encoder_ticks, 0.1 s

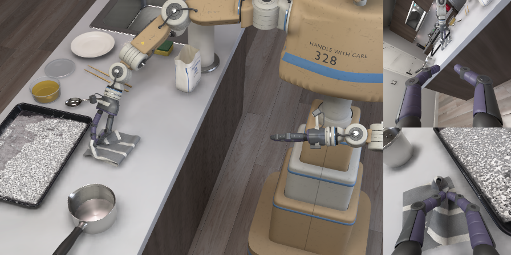R joints 85 81 -126 57 -1 19 -149, 441 -742 941, 73 -13 -67, -38 -89 -24, 0, tips 0 -10 147, 0 7 148. L joints 53 16 -82 101 -12 -7 95, 345 -159 1032, 14 -97 -20, -66 7 -75, 28, tips 0 22 146, 0 -22 147. Torso joints 555. Camera 1513 -12 2239, -66 -24 -71, -32 95 -2
3012,2973,610,2694,2038,2260,347,0,0,-10,147,0,7,148,2656,2233,1112,3192,1908,1964,3129,28,0,22,146,0,-22,147,555

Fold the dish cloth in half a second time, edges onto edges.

3013,2973,610,2694,2038,2260,347,27,0,-26,145,0,24,146,2656,2233,1112,3192,1908,1964,3129,28,0,22,146,0,-22,147,555
